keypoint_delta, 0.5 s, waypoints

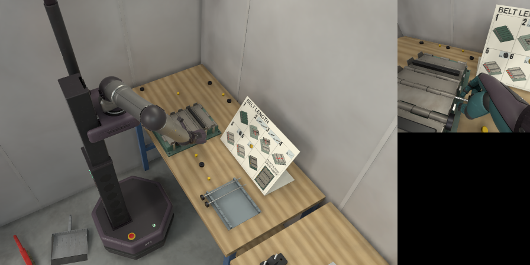R -11 1429 1209, -21 88 42, 90 0 44, 5, tips 15 33 124, 16 61 125, 7 45 68, -10 41 61, -22 41 55. Base. Camera 1488, 0 75 66, 100 -1 0

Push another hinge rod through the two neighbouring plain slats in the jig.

R502485497504500501496500497t499500500i499500500m499499506r500499504l501499504 B500500500
